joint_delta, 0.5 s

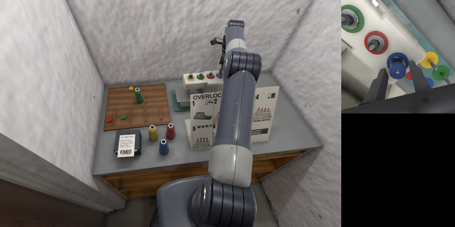R joints 19 73 21 -1 87 99, 693 -224 222, -1 -1 -100, 88 -47 -1, 40. Torso joints 591. Base. Head -7 54. Camera 15 143 818, 58 -7 -81, -13 -99 0

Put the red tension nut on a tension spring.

R490476508505514495501 B500500500 E500500
